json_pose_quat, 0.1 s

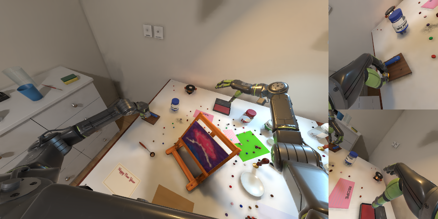R 660 -249 167, 28 41 -87, 48 73 50, 96, tips 15 -12 123, 21 106 124, 4 106 125, -13 107 122, -28 104 102. L 524 215 33, 7 2 -100, -97 24 -6, 11, tips 15 -31 124, 24 -55 126, 6 -60 125, -10 -41 60, -22 -40 55. Base. Head 10 48. Camera 101 13 593, 66 12 -74, 17 -98 0
{"right": {"position": [0.660, -0.249, 0.167], "rotation": [0.079, 0.278, 0.926, 0.245], "gripper": 0.096, "thumb": [0.015, -0.012, 0.123], "index": [0.021, 0.106, 0.124], "middle": [0.004, 0.106, 0.125], "ring": [-0.013, 0.107, 0.122], "little": [-0.028, 0.104, 0.102]}, "left": {"position": [0.524, 0.215, 0.033], "rotation": [0.036, -0.618, 0.785, -0.012], "gripper": 0.011, "thumb": [0.015, -0.031, 0.124], "index": [0.024, -0.055, 0.126], "middle": [0.006, -0.060, 0.125], "ring": [-0.010, -0.041, 0.060], "little": [-0.022, -0.040, 0.055]}, "base": [0.000, 0.000, 0.000], "head": [0.173, 0.837]}

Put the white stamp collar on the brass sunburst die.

{"right": {"position": [0.659, -0.249, 0.167]}, "left": {"gripper": 0.009, "thumb": [0.015, -0.032, 0.124], "ring": [-0.010, -0.042, 0.060]}, "head": [0.172, 0.837]}
